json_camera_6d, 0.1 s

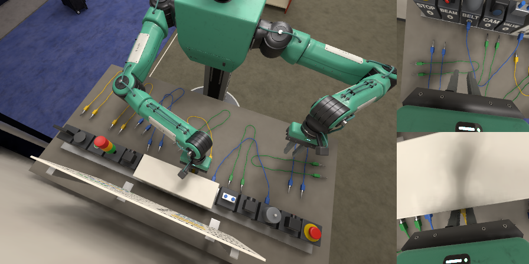R -20 166 757, -10 60 80, -93 -34 14, 14. L 341 73 663, -11 62 78, -93 -34 14, 21. Base. Camera 819, 2 -40 -91
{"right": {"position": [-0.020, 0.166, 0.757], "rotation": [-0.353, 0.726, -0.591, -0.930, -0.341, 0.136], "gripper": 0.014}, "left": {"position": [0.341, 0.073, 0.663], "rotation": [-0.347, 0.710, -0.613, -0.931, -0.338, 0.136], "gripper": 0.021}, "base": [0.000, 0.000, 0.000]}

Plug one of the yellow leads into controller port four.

{"right": {"position": [-0.020, 0.166, 0.758], "rotation": [-0.353, 0.726, -0.590, -0.930, -0.342, 0.135], "gripper": 0.024}, "left": {"position": [0.342, 0.073, 0.663], "rotation": [-0.347, 0.710, -0.613, -0.931, -0.338, 0.136], "gripper": 0.021}, "base": [0.000, 0.000, 0.000]}
